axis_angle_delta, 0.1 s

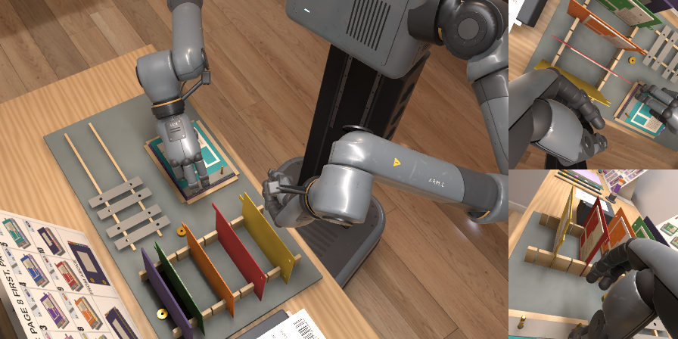R 426 -100 94, -6 21 -98, 60 79 14, 60, tips 17 6 124, 27 82 125, 6 84 125, -13 40 66. L 432 85 257, -50 -79 -36, -34 -20 92, 5, tips 17 -36 124, 24 -58 124, 6 -58 124, -14 -58 121. Camera 903 357 1091, -47 -31 -83, -63 77 6

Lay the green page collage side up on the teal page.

right position: 1.4 -0.1 0.6; rotation: 0.67 0.21 -0.71 9.1; gripper: 4.1; thumb: 0.0 1.0 0.0; index: -0.1 -1.2 0.0; middle: 0.0 -1.2 0.0; ring: 0.0 0.0 -0.1
left position: 0.0 0.0 0.0; thumb: 0.1 -0.1 0.0; index: 0.0 0.1 0.0; middle: 0.0 0.0 0.0; ring: 0.0 0.0 0.0
